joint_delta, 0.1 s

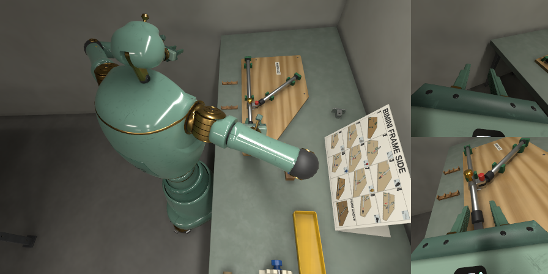R joints 59 86 -116 136 -43 -41 -56, 338 -269 48, 77 41 -49, 46 -89 -2, 46. L joints 78 69 -101 122 16 -65 -74, 535 321 131, 89 5 -45, -1 -99 -13, 41. Torso joints 373. Base. Camera -273 -547 1026, 37 38 -85, 54 -83 -14

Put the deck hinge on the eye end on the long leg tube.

R566531557502765554364500 L500500500500500500500500 B500500500
